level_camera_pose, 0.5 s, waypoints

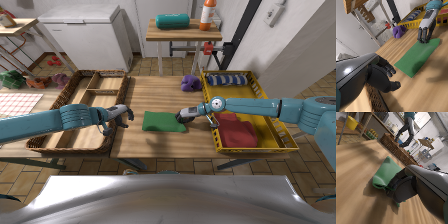R 81 565 298, -20 98 3, -97 -20 14, 5, tips 15 40 121, 21 58 123, 4 62 124. L -188 475 249, 17 98 -5, -34 1 -94, 26, tips 15 -27 124, 21 -67 125, 4 -67 126. Base. Head 0 57. Camera 582, 0 84 54, 100 0 0
R520641325480598503403480514005t500500500i500500500m500500500 L453619312517598495466501406026t500500500i500500500m500500500 B500500500 E500500

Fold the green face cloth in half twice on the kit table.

R520641325478597503404477514008t500496502i500500501m500498501 Lm500500499
